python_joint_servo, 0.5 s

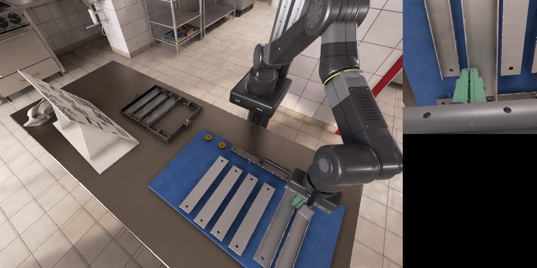R joints -37 55 51 0 73 39, 627 340 969, 0 0 -100, -4 -100 0, 1. Torso joints 480. Base. Camera 923 223 1510, -51 -37 -78, -57 82 -2
arm.servo_j([-0.638, 0.966, 0.897, 0.002, 1.279, 0.678])
arm.gripper.move(0.001)
torso.move(0.480)
base.move(0.000, 0.000, 0.000)

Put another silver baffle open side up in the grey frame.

arm.servo_j([-0.549, 0.820, 1.181, 0.001, 1.139, 0.590])
arm.gripper.move(0.000)
